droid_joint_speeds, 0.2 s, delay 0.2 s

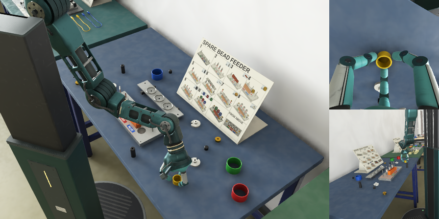R joints 94 17 68 -29 -57 -130, 3 -442 24, 0 0 -100, 70 71 0, 38, tips 0 -27 152, 25 15 152, -22 13 153. Torso joints 812. Base. Camera -706 -648 1078, 69 24 -69, 32 -95 -1

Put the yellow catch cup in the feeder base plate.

[0.00, 0.00, -0.01, 0.00, 0.00, 0.00, 0.88, 0.000, 0.008, -0.008, -0.016, -0.014, -0.013, 0.018, -0.010, -0.017, 0.000, 0.000, 0.000, 0.00]
